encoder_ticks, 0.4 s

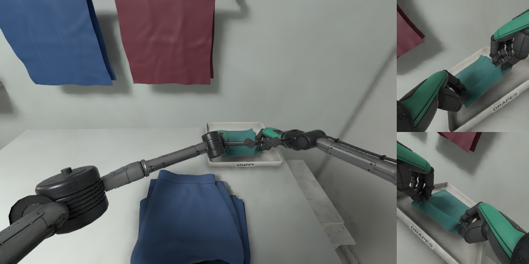R joints 73 42 -84 69 81 -22 8, 678 -181 50, 19 24 -95, 91 32 26, 0, tips 17 43 123, 22 58 125, 4 57 125, -12 51 120, -28 54 109. L joints 65 13 -75 70 16 -52 73, 652 -43 49, 25 -17 -95, -97 1 -25, 0, tips 16 -44 122, 21 -57 126, 4 -53 124, -12 -49 121, -27 -51 109. Torso joints 265. Base. Head 6 31. Camera 135 9 532, 79 8 -61, 10 -100 -1
2881,2530,1091,2835,2966,1794,2134,0,17,43,123,22,58,125,4,57,125,-12,51,120,-28,54,109,2793,2195,1189,2849,2228,1451,2877,0,16,-44,122,21,-57,126,4,-53,124,-12,-49,121,-27,-51,109,265,0,0,2048,2113,2406

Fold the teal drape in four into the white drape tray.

2879,2533,1089,2839,2974,1771,2137,0,18,65,112,20,43,119,5,49,121,-12,51,120,-28,54,109,2788,2196,1192,2854,2255,1438,2864,0,18,-65,111,20,-39,119,5,-47,121,-12,-49,121,-27,-51,109,265,0,0,2048,2113,2406
